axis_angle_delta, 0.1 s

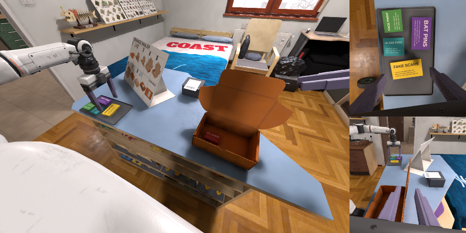R 600 -152 284, -5 91 -41, 99 0 -11, 34. L 413 584 66, -1 0 -100, 98 18 -1, 107. Base. Head 28 46. Camera 141 38 470, 61 33 -72, 47 -88 0

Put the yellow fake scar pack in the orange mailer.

right position: 0.0 0.0 0.0
left position: 0.0 -0.1 -0.6; rotation: 0.75 -0.51 -0.42 0.5
base: 0.0 0.0 0.0
head: -0.1 0.0
